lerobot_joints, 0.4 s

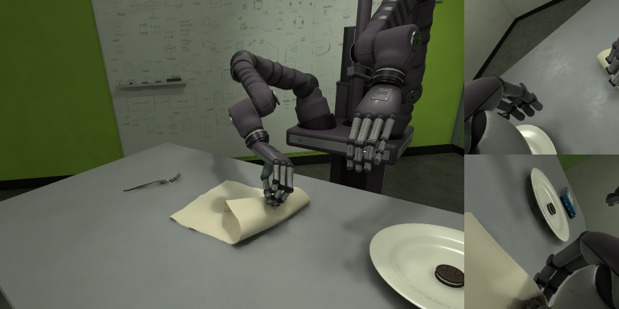R joints 14 61 48 85 -37 27 -67, 722 56 55, 40 14 -91, -7 99 13, 0, tips 15 37 138, 21 50 141, 4 49 140, -13 43 136, -27 46 121. L joints -43 23 -43 107 -16 20 14, 634 236 190, 0 0 -100, -100 0 0, 114, tips 15 24 137, 21 -109 141, 4 -109 141, -13 -110 136, -28 -111 118. Torso joints 420. Camera 1270 405 432, -70 -62 -36, -64 76 -5
{"right_j1.pos": 14.3, "right_j2.pos": 60.8, "right_j3.pos": 48.0, "right_j4.pos": 84.6, "right_j5.pos": -37.3, "right_j6.pos": 27.0, "right_j7.pos": -67.1, "right_grip.pos": 0, "right_thumb_x.pos": 15.3, "right_thumb_y.pos": 37.3, "right_thumb_z.pos": 138.4, "right_index_x.pos": 20.9, "right_index_y.pos": 50.4, "right_index_z.pos": 141.2, "right_middle_x.pos": 4.0, "right_middle_y.pos": 48.7, "right_middle_z.pos": 140.0, "right_ring_x.pos": -12.6, "right_ring_y.pos": 43.1, "right_ring_z.pos": 136.2, "right_little_x.pos": -27.2, "right_little_y.pos": 45.8, "right_little_z.pos": 120.9, "left_j1.pos": -42.9, "left_j2.pos": 22.9, "left_j3.pos": -42.6, "left_j4.pos": 107.4, "left_j5.pos": -15.9, "left_j6.pos": 19.7, "left_j7.pos": 14.1, "left_grip.pos": 100, "left_thumb_x.pos": 15.0, "left_thumb_y.pos": 24.4, "left_thumb_z.pos": 137.4, "left_index_x.pos": 21.1, "left_index_y.pos": -109.2, "left_index_z.pos": 140.6, "left_middle_x.pos": 4.0, "left_middle_y.pos": -109.3, "left_middle_z.pos": 140.5, "left_ring_x.pos": -12.5, "left_ring_y.pos": -110.0, "left_ring_z.pos": 135.9, "left_little_x.pos": -28.0, "left_little_y.pos": -111.1, "left_little_z.pos": 118.1, "t1.pos": 419.9}

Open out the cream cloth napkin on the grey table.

{"right_j1.pos": 14.8, "right_j2.pos": 64.4, "right_j3.pos": 48.6, "right_j4.pos": 83.9, "right_j5.pos": -37.3, "right_j6.pos": 24.1, "right_j7.pos": -68.6, "right_grip.pos": 0, "right_thumb_x.pos": 16.6, "right_thumb_y.pos": 49.8, "right_thumb_z.pos": 134.1, "right_index_x.pos": 19.5, "right_index_y.pos": 40.2, "right_index_z.pos": 136.6, "right_middle_x.pos": 4.3, "right_middle_y.pos": 44.4, "right_middle_z.pos": 137.9, "right_ring_x.pos": -12.6, "right_ring_y.pos": 43.5, "right_ring_z.pos": 136.2, "right_little_x.pos": -27.2, "right_little_y.pos": 45.7, "right_little_z.pos": 121.0, "left_j1.pos": -42.9, "left_j2.pos": 22.9, "left_j3.pos": -42.6, "left_j4.pos": 107.4, "left_j5.pos": -15.9, "left_j6.pos": 19.8, "left_j7.pos": 14.1, "left_grip.pos": 100, "left_thumb_x.pos": 15.0, "left_thumb_y.pos": 24.4, "left_thumb_z.pos": 137.4, "left_index_x.pos": 21.1, "left_index_y.pos": -109.2, "left_index_z.pos": 140.6, "left_middle_x.pos": 4.0, "left_middle_y.pos": -109.3, "left_middle_z.pos": 140.5, "left_ring_x.pos": -12.5, "left_ring_y.pos": -110.0, "left_ring_z.pos": 135.9, "left_little_x.pos": -28.0, "left_little_y.pos": -111.1, "left_little_z.pos": 118.1, "t1.pos": 420.0}
